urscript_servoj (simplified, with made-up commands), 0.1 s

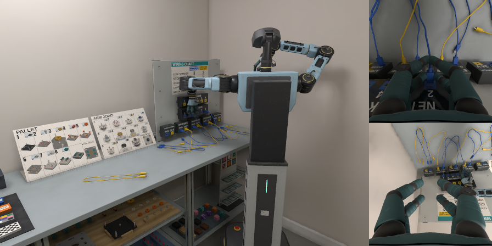R joints 134 40 -88 116 111 -74 -48, 403 -18 530, 45 37 -81, -64 77 0, 25, tips 19 -20 131, 19 20 131, -19 20 131, -19 -20 131. L joints 90 73 -102 81 94 -80 -33, 472 468 184, -3 -3 -100, -75 66 1, 0, tips 19 2 131, 19 -6 132, -19 -13 130, -19 12 130. Torso joints 835. Base. Camera -1465 305 626, 96 12 -25, 12 -99 -2
right: servoj([2.3353, 0.6922, -1.5387, 2.0162, 1.9286, -1.2884, -0.8373])
right: rq_move(199)
right: set_thumb([0.019, -0.020, 0.131])
right: set_index([0.019, 0.020, 0.131])
right: set_middle([-0.019, 0.020, 0.131])
right: set_ring([-0.019, -0.020, 0.131])
left: servoj([1.5710, 1.2675, -1.7813, 1.4181, 1.6345, -1.3893, -0.5743])
left: rq_move(255)
left: set_thumb([0.019, 0.002, 0.131])
left: set_index([0.019, -0.006, 0.132])
left: set_middle([-0.019, -0.013, 0.130])
left: set_ring([-0.019, 0.012, 0.130])
set_torso([0.835])
set_base([0.000, 0.000, 0.0000])

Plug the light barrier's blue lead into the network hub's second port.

right: servoj([2.3340, 0.6889, -1.5400, 2.0126, 1.9275, -1.2877, -0.8383])
right: rq_move(198)
right: set_index([0.019, 0.021, 0.131])
left: servoj([1.5720, 1.2820, -1.7848, 1.4496, 1.5807, -1.3534, -0.5475])
left: set_thumb([0.019, -0.024, 0.112])
left: set_index([0.019, 0.035, 0.099])
left: set_middle([-0.019, 0.024, 0.105])
left: set_ring([-0.019, -0.025, 0.104])
set_base([0.000, 0.000, 0.0002])
